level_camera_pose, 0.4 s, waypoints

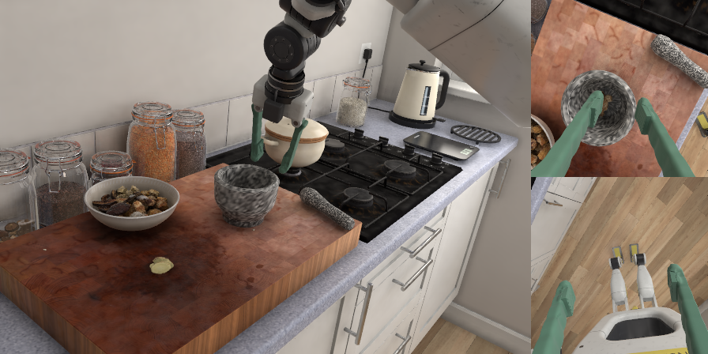R 640 110 770, 0 100 0, 99 0 12, 124. L 51 373 927, -3 95 31, 91 16 -39, 45. Camera 571, 4 41 91, 99 -11 0
R660527442500600500599500512124 L513593482497595531591516461045

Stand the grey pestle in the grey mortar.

L524592482496594535548533419045
